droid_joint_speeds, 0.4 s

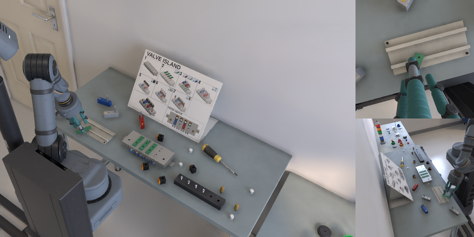R joints -99 60 18 134 -40 23 36, 324 315 905, 28 -2 -96, 46 -88 15, 42. Torso joints 736. Base. Camera -434 -606 2087, 63 35 -69, 55 -83 7

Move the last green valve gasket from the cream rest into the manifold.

[-0.07, 0.12, 0.14, -0.05, -0.12, -0.14, 0.23, 0.67, 0.000, 0.000, 0.000, 0.000]
